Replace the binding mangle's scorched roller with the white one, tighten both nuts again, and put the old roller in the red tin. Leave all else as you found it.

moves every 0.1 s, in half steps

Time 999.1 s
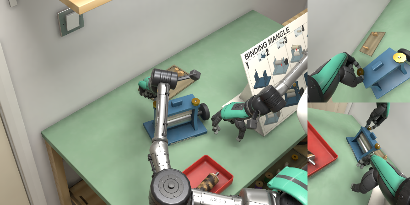C545 R562772490500600500413500550059t515510624i524584626m506584625r490540566l479539560e647706534 L504754507500600500530500405011t512471624i516436625m506456569r490459561l478460555e512724401

Lt498482496i503517495
Li504517494
Lt499480495i504518494
Lt500480496
Lt502480496i500518494
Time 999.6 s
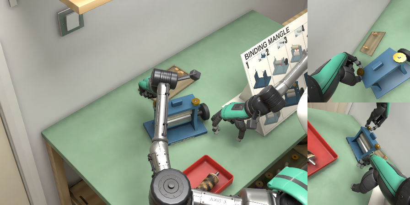C545 R562772490500600500413500550059t515510624i524584626m506584625r490540566l479539560e647706534 L504754507500600500530500405006t504468624i524438625m506456569r490459562l478460556e512724401

Lt504480497
Lt497497500i504503500
Lt495500500i504500500l501500501
Lt496502500i505499500
Lt499504500i501497500
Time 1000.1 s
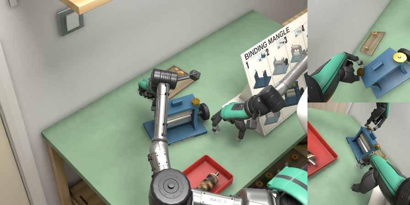C545 R562772490500600500413500550059t515510624i524584626m506584625r490540566l479539560e647706534 L504754507500600500530500405005t498467624i531439625m506456569r490459562l479460556e512724401

Lt506507500i495493500
Lt512508500i488492500
Lt515507500i486494500
Lt511501499i490500499
Lt506492498i496508498
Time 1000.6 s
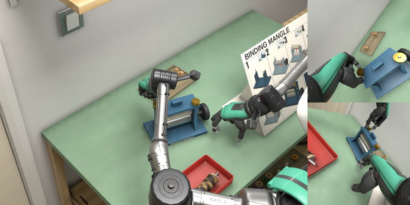C545 R562772490500600500413500550059t515510624i524584626m506584625r490540566l479539560e647706534 L504754507500600500530500405017t513475624i517431625m506456569r490459562l479460556e512724401

Lt502484497i500516497
Lt502482496i502517496
Lt498484496i503516496m500500501
Lt498483496i503516495
Li503517495
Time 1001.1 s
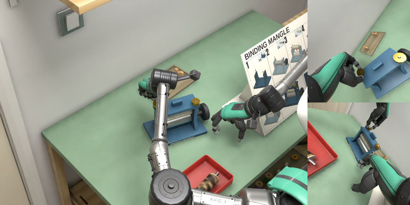C545 R562772490500600500413500550059t515510624i524584626m506584625r490540566l479539560e647706534 L504754507500600500530500405011t512471624i517436625m506456570r490459562l479460556e512724401

Lt498482495i503517494
Lt499481495i504517494
Lt499480496i503518495
Lt501480497
Lt503480497i499518495
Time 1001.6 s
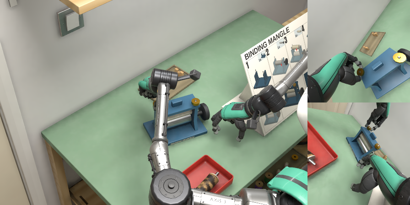C545 R562771490499600500413500550059t515510624i524584626m506584625r490540566l479539560e647706534 L504754507500600500530500405006t504468625i525439625m506456570r490459562l479460556e512724401

hold
Lt496499499i503501499
Lt495502500i504498500
Lt497503500i503497500
Lt503506500i498494500
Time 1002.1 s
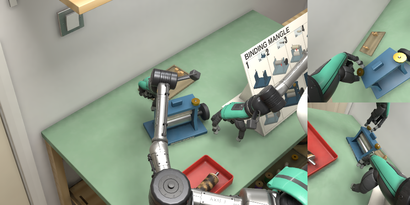C545 R562772490500600500413500550059t515510624i524584626m506584625r490540566l479539560e647706534 L504754507500600500530500405006t498468624i531439625m506456570r490459562l479460556e512724401

Lt510508500i491492500
Lt514508500i486493500
Lt512504500i488497500
Lt507496499i493505499
Lt504487497i499513497
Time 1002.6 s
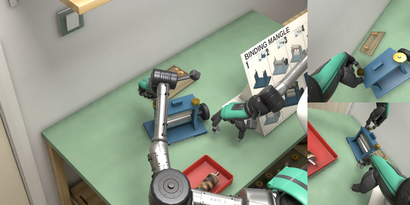C545 R562772490500600500413500550059t515510624i524584626m506584625r490540566l479539560e647706534 L504754507500600500530500405014t514473624i516434625m506456570r490459562l479460556e512724401

Lt502482496i501517496
Lt498483496i502517495
Li503516495
Lt499483496i504517495
Lt499482495i504517494
Lt499481495i504517494
